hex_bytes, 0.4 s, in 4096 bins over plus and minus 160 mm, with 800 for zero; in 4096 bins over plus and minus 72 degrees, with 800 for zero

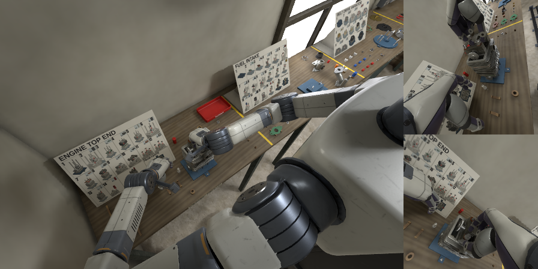R -19 722 392, 0 100 1, -58 -1 82, 13, tips 15 27 124, 15 66 125, 6 43 71, -10 41 64, -22 40 57. L -152 781 296, 0 100 0, -22 0 -98, 81, tips 15 2 124, 24 -95 125, 6 -95 125, -10 -40 66, -22 -39 59. Base. Camera 950, 0 84 54, 100 0 0

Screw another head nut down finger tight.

7F67FA7F48098073B0DF980080080080080080080280980F8007F480D7FE800814800800800800800800268800800800800800800800800800800800800800800800800800800
